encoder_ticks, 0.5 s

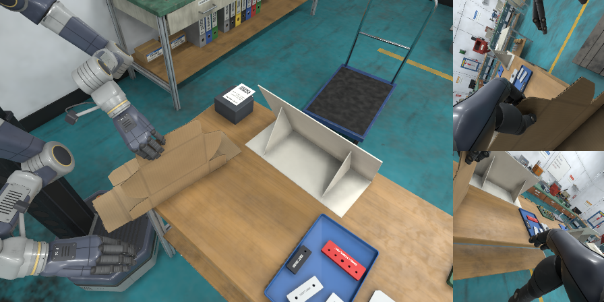R joints -11 24 83 108 30 -105 -77, 391 -387 1044, 25 7 -97, 93 24 26, 96, tips 15 -12 123, 22 106 124, 4 107 125, -13 107 122, -28 104 102. L joints -4 42 -60 96 13 -78 6, 451 -125 1092, 33 12 -94, -51 86 -6, 0, tips 15 -40 124, 19 -53 126, 3 -51 125, -12 -50 121, -28 -48 109. Torso joints 756. Base. Camera 667 -589 1708, -2 61 -79, 100 3 0
1918,2318,2991,3274,2384,856,1171,96,15,-12,123,22,106,124,4,107,125,-13,107,122,-28,104,102,2006,2528,1371,3139,2199,1165,2111,0,15,-40,124,19,-53,126,3,-51,125,-12,-50,121,-28,-48,109,756,0,0,2048

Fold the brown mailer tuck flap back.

1919,2318,2991,3274,2384,856,1171,96,15,-12,123,22,106,124,4,107,125,-13,107,122,-28,104,102,1962,2541,1397,3096,2117,1115,2229,0,16,-66,112,20,-34,117,4,-45,122,-12,-49,120,-28,-47,108,756,0,0,2048
